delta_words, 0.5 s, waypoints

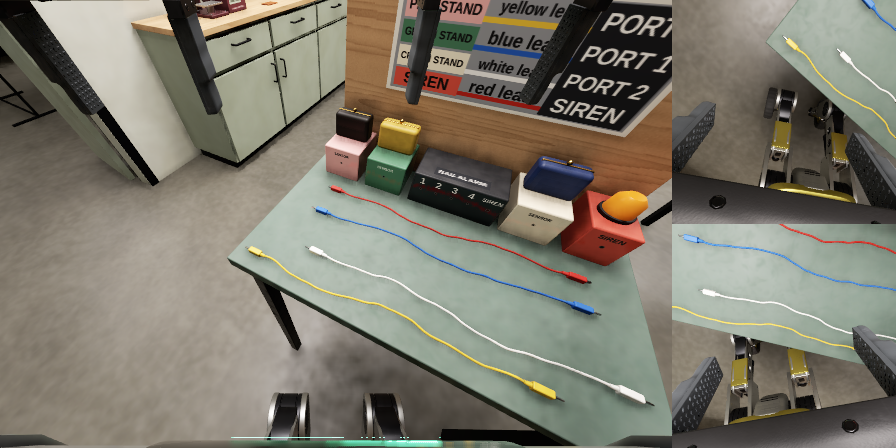R 139 103 262, 0 100 0, 100 0 0, 110. L -181 105 244, 0 100 0, 100 0 0, 110. Base. Head 0 50. Camera 448, 0 77 64, 100 0 0

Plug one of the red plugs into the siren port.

R right 1 near 1 L right 1 B514498347
